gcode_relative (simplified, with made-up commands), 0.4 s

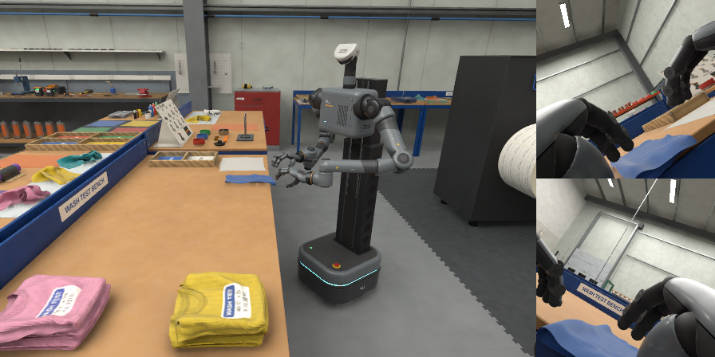R 428 -87 38, 75 4 -66, 65 -15 74, 52, tips 17 13 124, 27 81 125, 6 81 125, -16 81 121. L 485 27 19, 33 -68 -66, -44 51 -74, 52, tips 17 -13 123, 27 -81 125, 6 -81 125, -16 -81 121. Base. Camera 1421 1278 606, -52 -78 -35, -83 55 1

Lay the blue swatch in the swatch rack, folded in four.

T1 G91 G1 X12.0 Y18.4 Z-33.8 A-0.7 B-3.8 C-4.2 S51.6
T2 G91 G1 X5.4 Y-11.6 Z-18.1 A-3.0 B-2.3 C3.2 S51.6
